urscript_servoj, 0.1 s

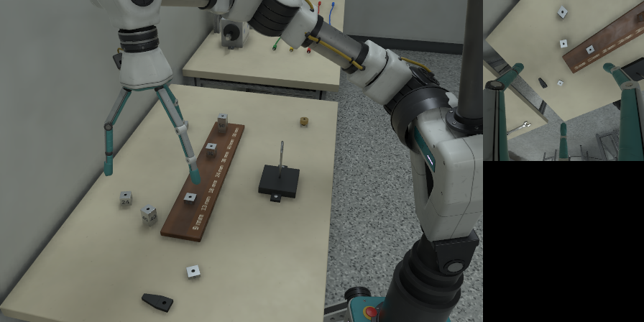R joints 134 9 -103 52 -52 100 30, 628 71 213, -8 15 -98, -96 -26 4, 175, tips 0 -96 200, 83 48 200, -83 48 200. Torso joints 180. Base. Camera 475 655 667, 1 -79 -61, -100 -2 0
servoj([2.3442, 0.1574, -1.7922, 0.9128, -0.9016, 1.7479, 0.5231])
rq_move(0)
set_thumb([0.000, -0.096, 0.200])
set_index([0.083, 0.048, 0.200])
set_middle([-0.083, 0.048, 0.200])
set_torso([0.180])
set_base([0.000, 0.000, 0.0000])

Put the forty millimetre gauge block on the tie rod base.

servoj([2.3557, 0.1452, -1.8037, 0.8772, -1.0039, 1.7909, 0.5311])
set_base([0.000, 0.000, 0.0004])
